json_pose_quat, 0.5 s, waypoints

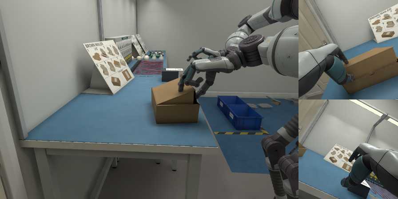R 557 -271 129, 74 16 -65, 66 1 75, 50, tips 21 10 154, 22 105 155, 8 54 93. L 639 249 112, 41 -10 -91, -91 -16 -39, 27, tips 22 -27 153, 22 -95 155, 9 -54 88. Base. Camera 740 998 332, 7 -94 -32, -100 -7 0
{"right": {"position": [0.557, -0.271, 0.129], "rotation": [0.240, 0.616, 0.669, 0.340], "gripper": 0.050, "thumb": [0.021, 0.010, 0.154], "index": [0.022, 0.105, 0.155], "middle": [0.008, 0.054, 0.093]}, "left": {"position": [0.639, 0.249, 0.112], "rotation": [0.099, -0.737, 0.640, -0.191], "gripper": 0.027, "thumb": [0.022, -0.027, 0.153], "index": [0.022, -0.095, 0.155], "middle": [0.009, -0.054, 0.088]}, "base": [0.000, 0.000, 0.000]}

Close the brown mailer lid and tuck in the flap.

{"right": {"position": [0.531, -0.379, 0.109], "rotation": [0.373, 0.594, 0.604, 0.378], "gripper": 0.028, "thumb": [0.021, 0.027, 0.154], "index": [0.022, 0.092, 0.155]}, "left": {"position": [0.631, 0.249, 0.100], "rotation": [-0.036, -0.754, 0.652, -0.062], "gripper": 0.029, "thumb": [0.022, -0.025, 0.153]}}
